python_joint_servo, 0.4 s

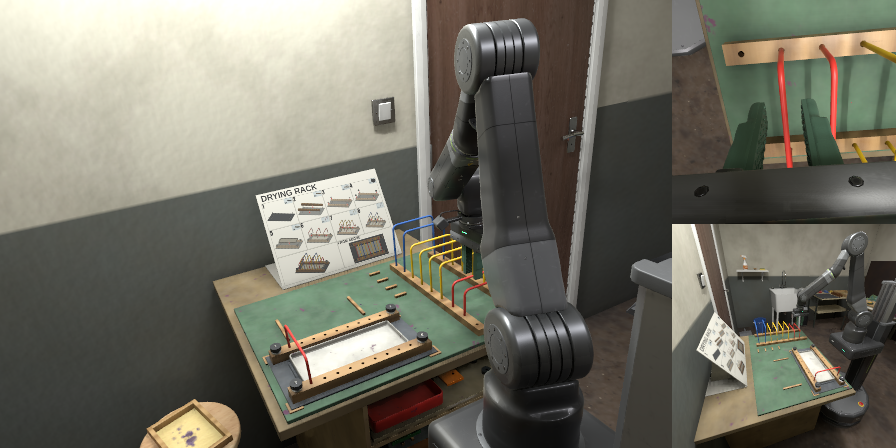R joints 18 29 102 0 49 72, 426 -187 143, 0 0 -100, 100 0 0, 26. Torso joints 459. Base. Camera -362 469 690, 86 -35 -37, -41 -91 -10
arm.servo_j([0.315, 0.506, 1.775, 0.003, 0.859, 1.252])
arm.gripper.move(0.026)
torso.move(0.459)
base.move(0.000, 0.000, 0.000)

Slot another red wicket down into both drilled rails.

arm.servo_j([0.306, 0.545, 1.798, -0.008, 0.799, 1.278])
